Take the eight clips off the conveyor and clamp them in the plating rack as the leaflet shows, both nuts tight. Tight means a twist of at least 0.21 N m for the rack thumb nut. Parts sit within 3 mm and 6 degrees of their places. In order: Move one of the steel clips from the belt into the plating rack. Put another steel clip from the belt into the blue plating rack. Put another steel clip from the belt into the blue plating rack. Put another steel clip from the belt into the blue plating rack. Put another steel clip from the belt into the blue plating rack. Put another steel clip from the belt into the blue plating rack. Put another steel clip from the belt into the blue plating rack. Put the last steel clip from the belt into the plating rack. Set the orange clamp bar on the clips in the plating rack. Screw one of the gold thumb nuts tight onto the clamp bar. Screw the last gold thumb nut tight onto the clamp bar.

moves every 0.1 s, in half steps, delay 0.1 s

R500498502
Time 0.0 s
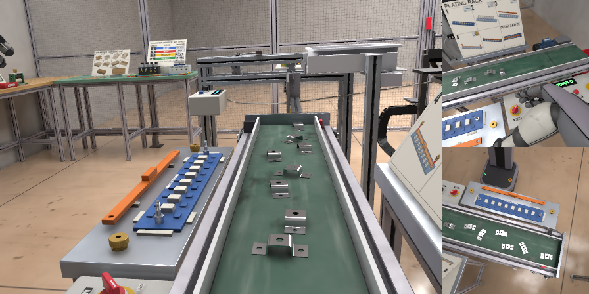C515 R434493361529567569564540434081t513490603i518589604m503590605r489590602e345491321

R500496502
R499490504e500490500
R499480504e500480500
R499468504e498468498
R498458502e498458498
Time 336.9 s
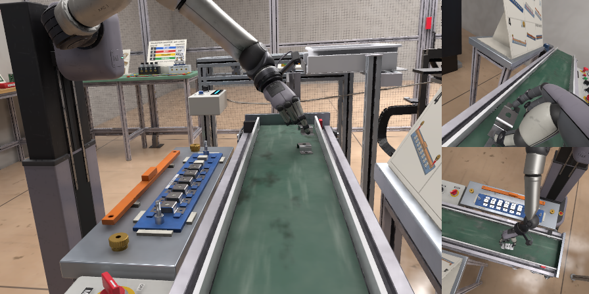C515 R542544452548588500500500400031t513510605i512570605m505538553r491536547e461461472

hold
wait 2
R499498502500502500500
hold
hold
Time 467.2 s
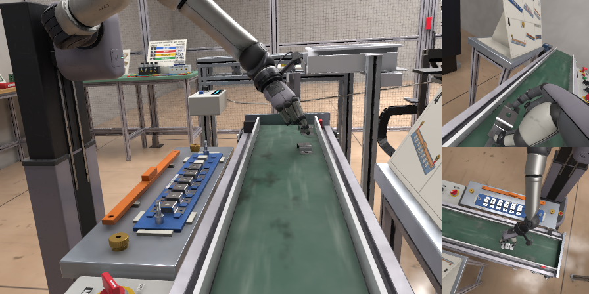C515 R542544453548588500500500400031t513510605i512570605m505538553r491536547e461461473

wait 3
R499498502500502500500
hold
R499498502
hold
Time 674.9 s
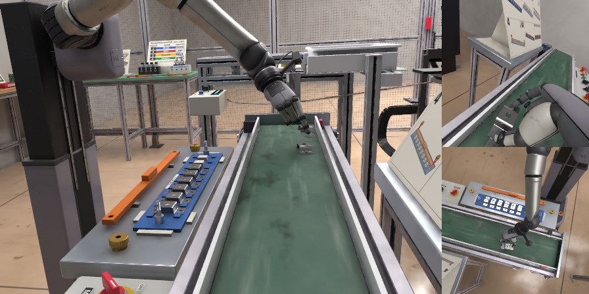C515 R542544452548588499499500400031t513510605i512570605m505538553r491536547e461461473

hold
R497496503502502499500
hold
hold
hold
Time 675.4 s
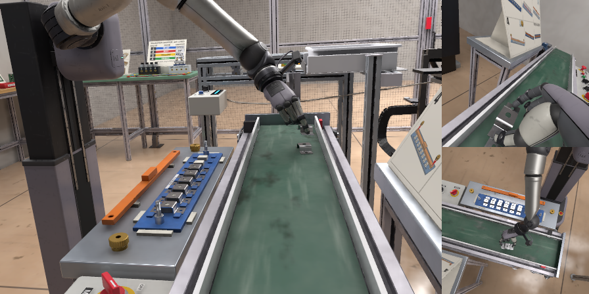C515 R542544452548588500498501400031t513510605i512570605m505538553r491536547e461461473

R499498502498498501500
hold
hold
R499498502
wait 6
R499498504500498500500
hold
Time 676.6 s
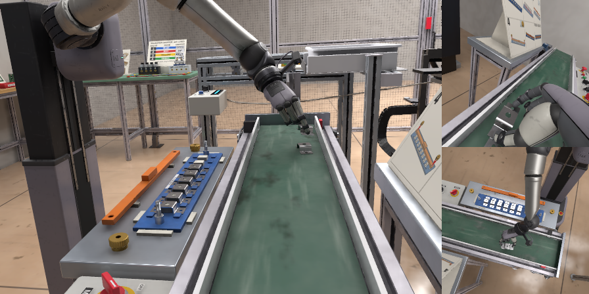C515 R542544452548588500499500400031t513510605i512570605m505538553r491536547e461461473

hold
hold
hold
R498496501
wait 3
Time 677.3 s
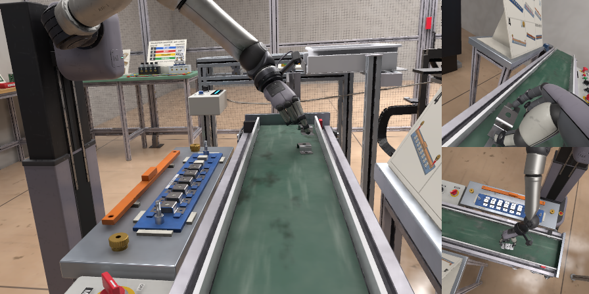C515 R542544452548588500500500400031t513510605i512570605m505538553r491536547e461461473

R499498502499502498500
R499498502499504498500
hold
hold
hold
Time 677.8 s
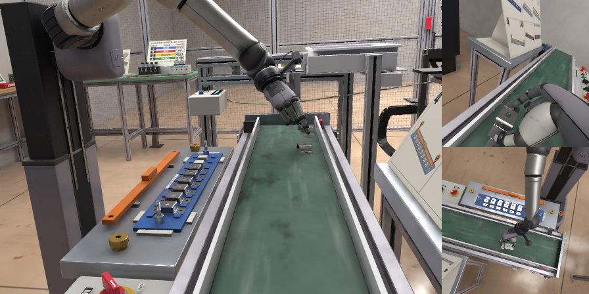C515 R542544452548588499499500400031t513510605i512570605m505538553r491536547e461461473

hold
R499496504
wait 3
R498498501
R498498501499498502500
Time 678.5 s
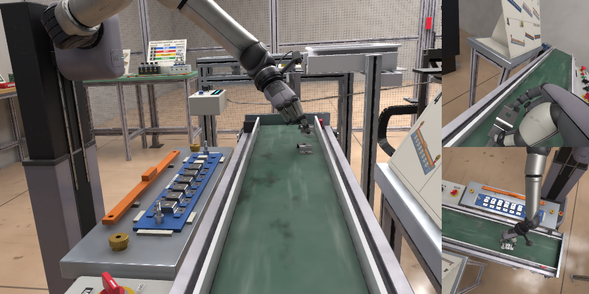C515 R542544453548588499498500400031t513510605i512570605m505538553r491536547e461461473

hold
hold
hold
R499498502499500498500
hold
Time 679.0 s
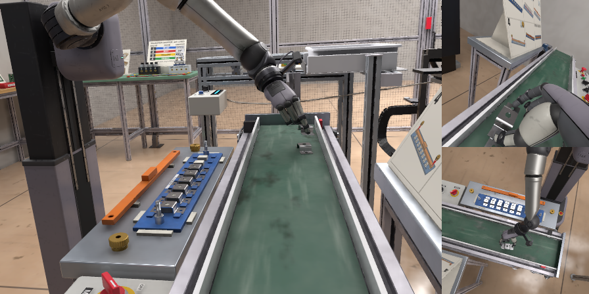C515 R542544452547588499499499400031t513510605i512570605m505538553r491536547e461462473

hold
hold
R496496501502500499500
hold
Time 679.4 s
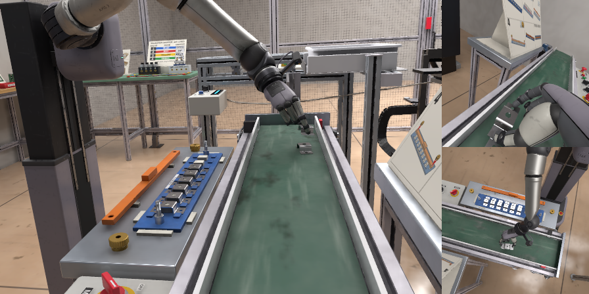C515 R542544452548588499499499400031t513510605i512570605m505538553r491536547e461462473

hold
hold
R499498504
hold
hold
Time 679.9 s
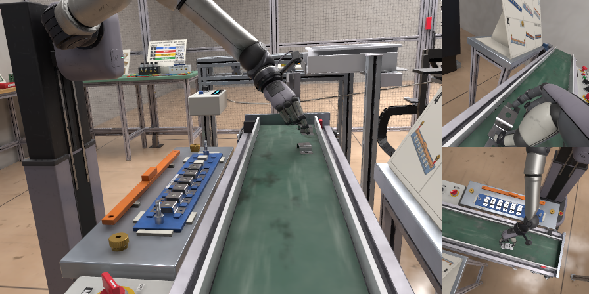C515 R542544452548588500499500400031t513510605i512570605m505538553r491536547e461461472

hold
R499496502498502501500
hold
hold
R499498502
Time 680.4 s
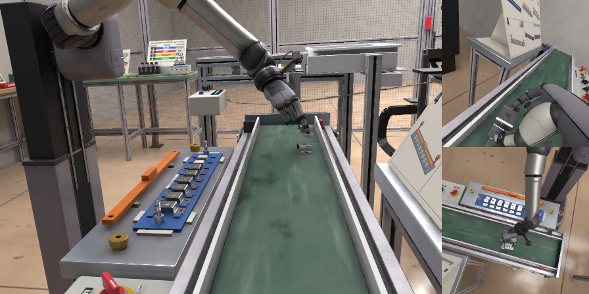C515 R542544452548588499498500400031t513510605i512570605m505538553r491536547e461461473

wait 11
R497498503
R497498503500498500500
hold
hold
R499498502
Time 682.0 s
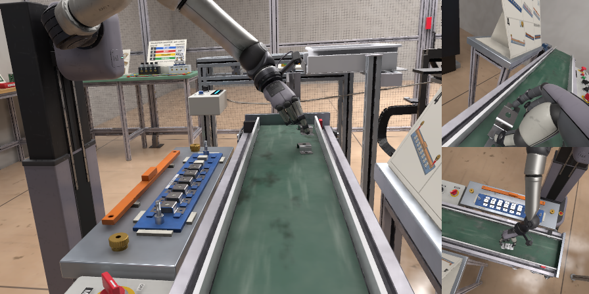C515 R542544452548588499499500400031t513510605i512570605m505538553r491536547e461461473

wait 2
R499498502500498500500
R499498504499496498500
hold
R499496502
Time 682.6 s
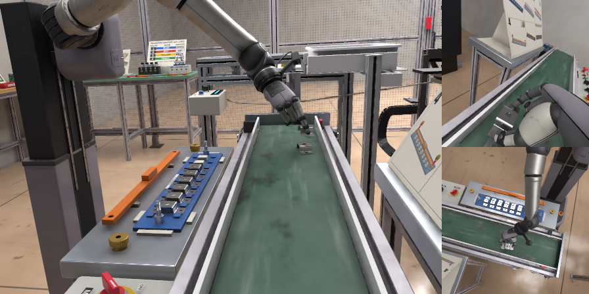C515 R542544453548588500501500400031t513510605i512570605m505538553r491536547e461461473

R499496502500500500500
hold
hold
R501498502500502500500
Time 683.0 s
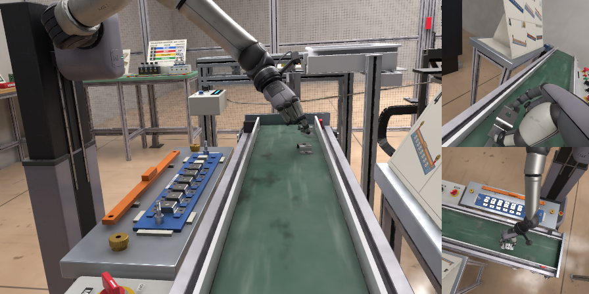C515 R542544453548588500501500400031t513510605i512570605m505538553r491536547e461461472

R500496500500504500500
hold
hold
R499498502
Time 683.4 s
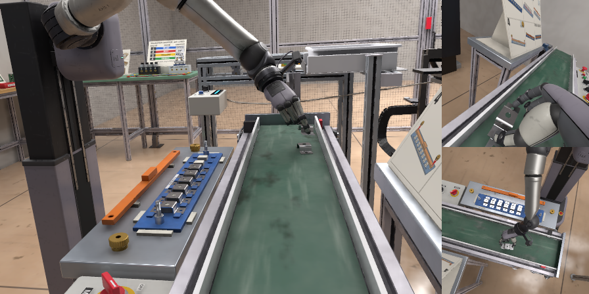C515 R542544452548588500499500400031t513510605i512570605m505538553r491536547e461461473

hold
hold
R497498503
R497498505500502500500
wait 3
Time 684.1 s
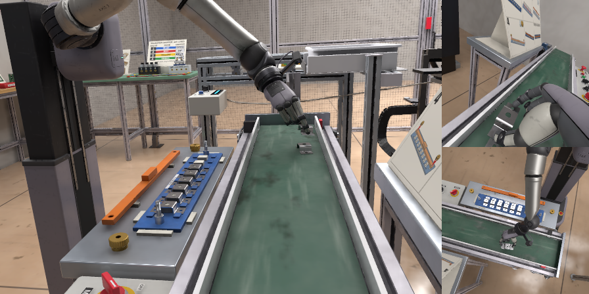C515 R542544453548588499498500400031t513510605i512570605m505538553r491536547e461462473

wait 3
R498496501500498500500
R498496501500496500500
hold
hold
R497498503
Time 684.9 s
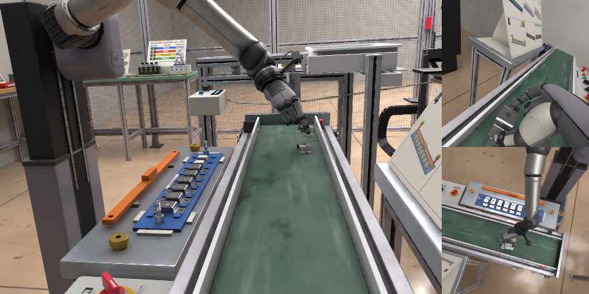C515 R542544452548588500500500400031t513510605i512570605m505538553r491536547e461461472

hold
hold
R499496502498502501500
hold
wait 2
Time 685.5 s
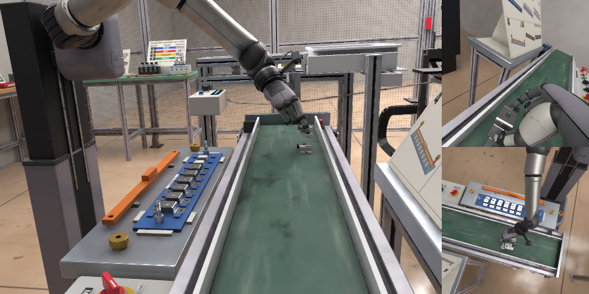C515 R542544452548588499499500400031t513510605i512570605m505538553r491536547e461461473

R499498502
hold
hold
hold
R499498502
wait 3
R499498502501502498500
hold
hold
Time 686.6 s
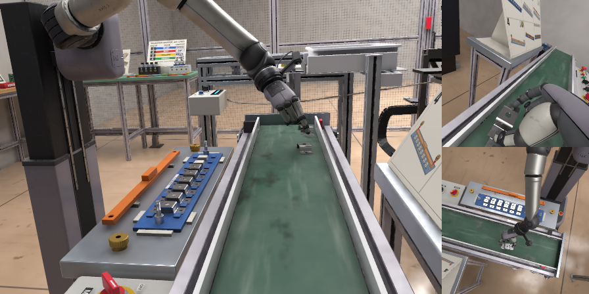C515 R542544452548588499499500400031t513510605i512570605m505538553r491536547e461461473

hold
R499496502498498501500
hold
hold
hold
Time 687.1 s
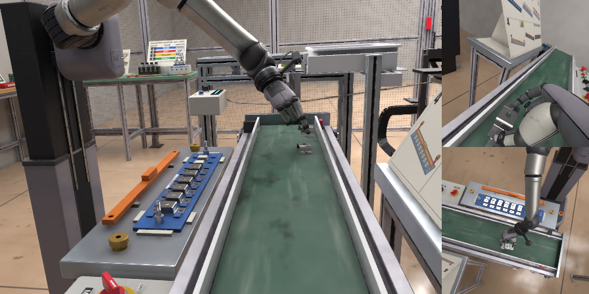C515 R542544452548588499499500400031t513510605i512570605m505538553r491536547e461461473

hold
R499498502501500502500
hold
hold
hold
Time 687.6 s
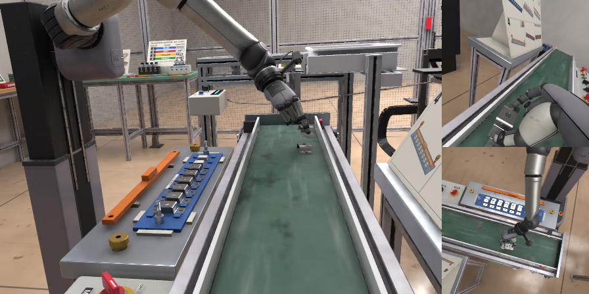C515 R542544452548588500499500400031t513510605i512570605m505538553r491536547e461462473

hold
R497496503499500498500
hold
hold
R499498502
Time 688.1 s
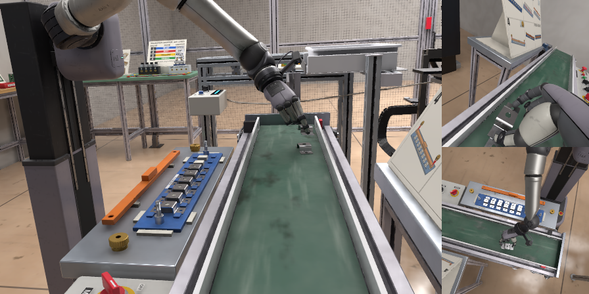C515 R542544452548588500499500400031t513510605i512570605m505538553r491536547e461461473

hold
hold
R499498502500502500500
hold
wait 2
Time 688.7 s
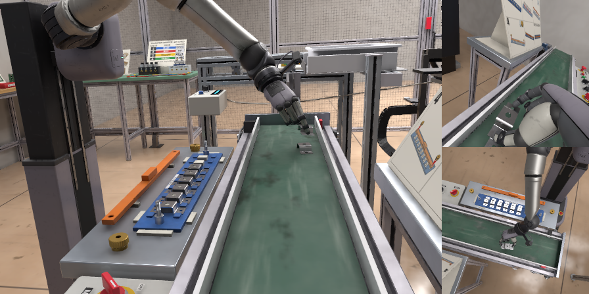C515 R542544452548588499498500400031t513510605i512570605m505538553r491536547e461461473

hold
R499498502500498500500
hold
hold
R499496502
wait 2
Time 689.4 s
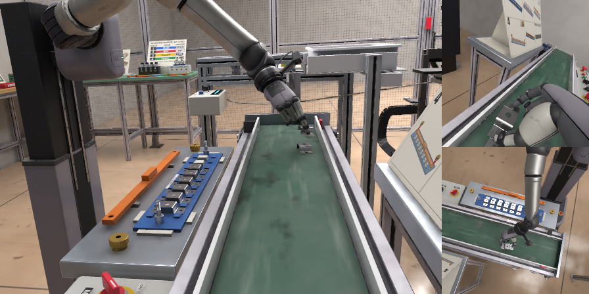C515 R542544452548588500499500400031t513510605i512570605m505538553r491536547e461461473

hold
R499496502498498501500
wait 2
R497498505
hold
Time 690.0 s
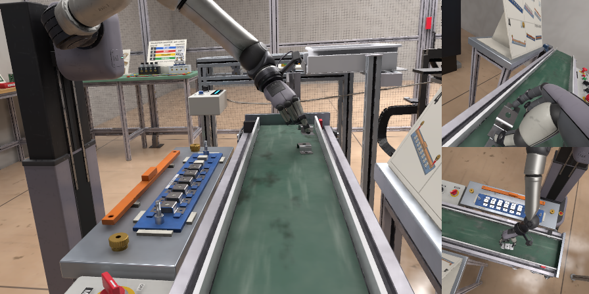C515 R542544452548588500500499400031t513510605i512570605m505538553r491536547e461461473

hold
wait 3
R500498500500502500500
hold
R499498502
